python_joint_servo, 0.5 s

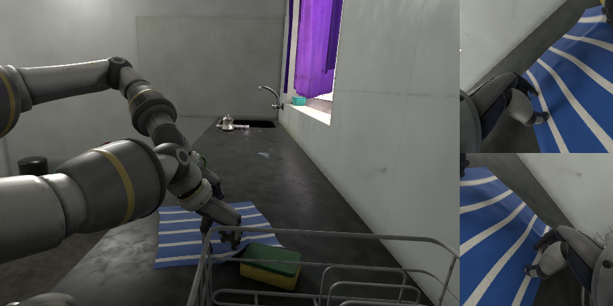R joints 106 7 -84 76 -136 68 -122, 759 103 832, 0 0 -100, 96 27 0, 22, tips 12 15 104, 13 63 105, 5 37 62, -8 34 55, -18 33 50. L joints -35 127 42 108 50 -50 91, 705 286 832, 0 0 -100, -96 -27 0, 23, tips 12 -15 104, 13 -64 105, 5 -37 62, -8 -34 55, -17 -33 50. Torso joints 130. Camera 799 -380 1141, -6 97 -24, 100 7 2
right.servo_j([1.858, 0.130, -1.474, 1.324, -2.377, 1.185, -2.127])
right.gripper.move(0.022)
right.move_thumb(0.012, 0.015, 0.104)
right.move_index(0.013, 0.063, 0.105)
right.move_middle(0.005, 0.037, 0.062)
right.move_ring(-0.008, 0.034, 0.055)
right.move_little(-0.018, 0.033, 0.050)
left.servo_j([-0.609, 2.220, 0.725, 1.891, 0.881, -0.865, 1.594])
left.gripper.move(0.023)
left.move_thumb(0.012, -0.015, 0.104)
left.move_index(0.013, -0.064, 0.105)
left.move_middle(0.005, -0.037, 0.062)
left.move_ring(-0.008, -0.034, 0.055)
left.move_little(-0.017, -0.033, 0.050)
torso.move(0.130)

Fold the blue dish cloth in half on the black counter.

right.servo_j([1.859, 0.131, -1.475, 1.327, -2.380, 1.187, -2.124])
right.gripper.move(0.000)
right.move_thumb(0.014, 0.035, 0.101)
right.move_index(0.015, 0.045, 0.101)
right.move_middle(0.005, 0.037, 0.056)
right.move_ring(-0.008, 0.034, 0.051)
right.move_little(-0.017, 0.033, 0.047)
left.servo_j([-0.610, 2.218, 0.724, 1.893, 0.876, -0.867, 1.598])
left.gripper.move(0.000)
left.move_thumb(0.014, -0.035, 0.101)
left.move_index(0.015, -0.046, 0.101)
left.move_middle(0.005, -0.037, 0.056)
left.move_ring(-0.008, -0.034, 0.051)
left.move_little(-0.018, -0.033, 0.047)
